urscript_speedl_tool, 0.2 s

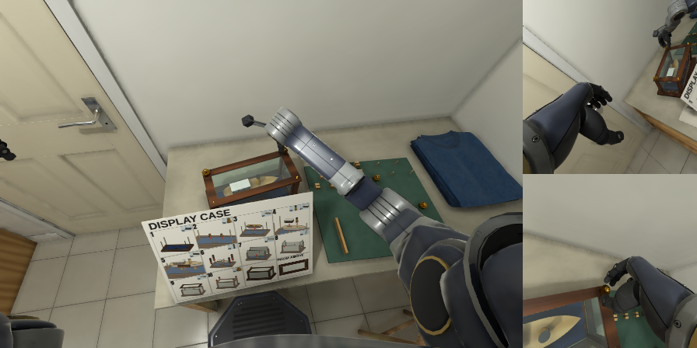R 75 591 497, 0 100 0, 33 0 95, 24, tips 15 27 124, 23 66 125, 7 67 126, -9 40 66, -21 39 59. L -457 318 209, 8 98 19, -36 21 -91, 66, tips 15 -6 125, 21 -87 125, 4 -87 125, -12 -88 122, -27 -89 109. Base. Head -9 56. Camera 1577, 0 83 55, 100 0 0

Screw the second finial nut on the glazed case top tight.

speedl(in_tool([-0.004, -0.005, -0.002, 0.01, -0.02, -1.96]), a=5) # right
rq_move(191) # right
set_thumb([0.000, 0.000, 0.000]) # right
set_index([0.000, 0.000, 0.000]) # right
set_middle([0.000, 0.000, 0.000]) # right
set_ring([0.000, 0.000, 0.000]) # right
set_little([0.000, 0.000, 0.000]) # right
speedl(in_tool([0.000, 0.000, 0.000, 0.00, 0.00, 0.00]), a=5) # left
rq_move(80) # left
set_thumb([0.000, 0.000, 0.000]) # left
set_index([0.000, 0.000, 0.000]) # left
set_middle([0.000, 0.000, 0.000]) # left
set_ring([0.000, 0.000, 0.000]) # left
set_little([0.000, 0.000, 0.000]) # left
set_base([0.000, 0.000, 0.00])
set_head([0.00, 0.00])
